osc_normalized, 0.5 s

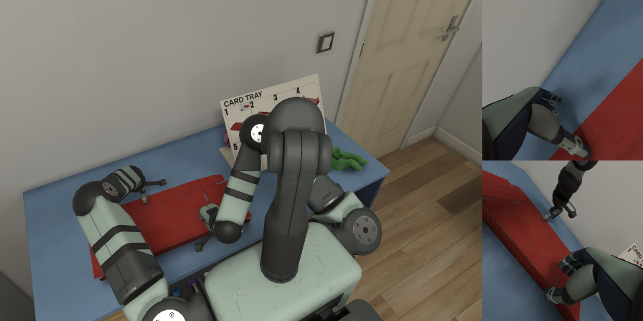R 377 15 77, 17 0 -99, 99 0 17, 40, tips 13 13 105, 17 66 105, 3 66 105, -10 67 102. L 667 150 12, 5 0 -100, -100 7 -5, 61, tips 12 11 103, 13 -89 104, 5 -37 62, -8 -33 55. Base. Camera -152 192 911, 62 -34 -71, -48 -88 0

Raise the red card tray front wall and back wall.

[0.016, -0.002, -0.178, -0.004, -0.007, -0.044, 0.01, 0.000, 0.000, 0.000, 0.000, 0.000, 0.000, 0.000, 0.000, 0.000, 0.000, 0.000, 0.000, -0.003, 0.007, 0.000, 0.000, 0.000, 0.000, -0.51, 0.000, 0.000, 0.000, 0.000, 0.000, 0.000, 0.000, 0.000, 0.000, 0.000, 0.000, 0.000, 0.000, 0.000, 0.000]
